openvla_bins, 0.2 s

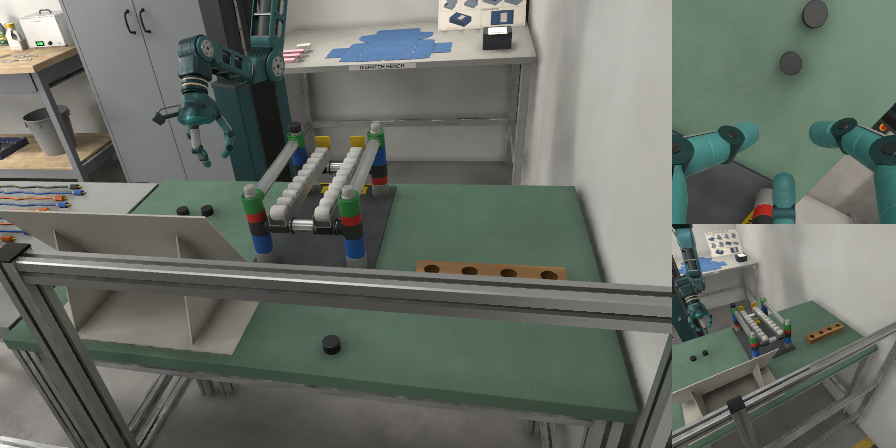R -304 -167 1253, 13 83 55, 16 -56 81, 44, tips 0 -31 152, 27 15 153, -26 15 153. Base. Camera 664, -11 -83 -54

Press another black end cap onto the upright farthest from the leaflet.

110 159 145 130 143 138 77 128 128 128 128 128 128 128 128 128 128 128 128
